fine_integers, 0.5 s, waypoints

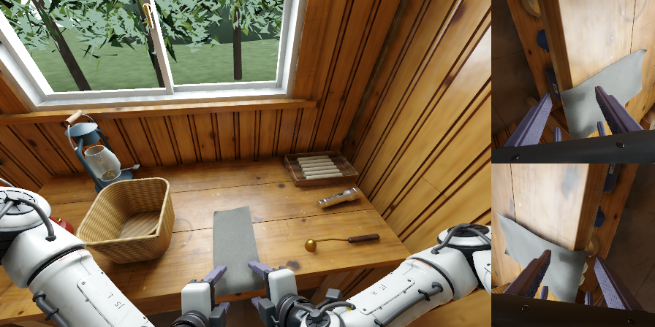R 327 -60 1, 58 26 -77, -80 -1 -60, 76. L 326 25 2, 59 -26 -77, 79 0 61, 76. Camera 154 -11 559, 76 -10 -64, -13 -99 0
32730,-6036,71,-18399,16711,-3574,7559,32638,2532,172,18289,16754,3616,7558

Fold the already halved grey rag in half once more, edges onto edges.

34745,-6040,633,-18403,16702,-3578,7559,34722,2517,698,18291,16755,3614,7558
